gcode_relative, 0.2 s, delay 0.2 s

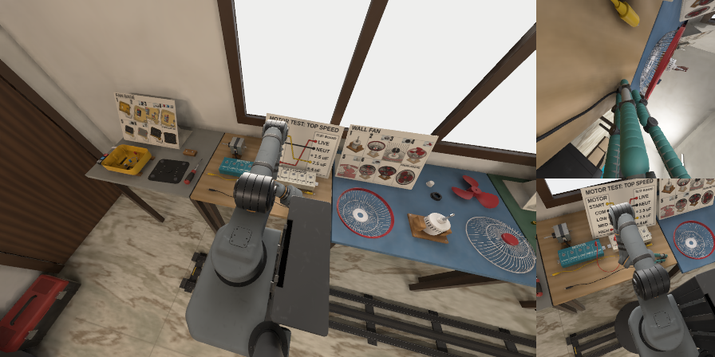R -198 -340 22, -84 0 -55, -28 -87 42, 23. Base. Head -77 54. Camera -44 98 858, 13 -57 -81, -98 -22 0

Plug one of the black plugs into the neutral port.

G91 G1 X-0.8 Y0.2 Z-0.6 A-0.1 B0.3 C-0.1 S12.4
